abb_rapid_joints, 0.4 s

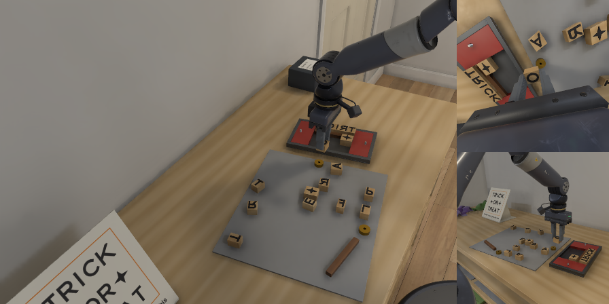R joints -10 53 70 1 57 -2, 591 95 873, 0 1 -100, -20 98 1, 29. Torso joints 505. Camera 138 851 1553, 58 -52 -63, -71 -70 -7
MoveAbsJ [-9.9,52.8,70.0,0.6,57.2,-2.3], vmax, fine, tool0;
g_MoveTo 28.6;
Set_torso [505.0];

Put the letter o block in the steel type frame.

MoveAbsJ [-1.0,54.2,68.3,0.2,57.5,-18.9], vmax, fine, tool0;
g_MoveTo 19.7;
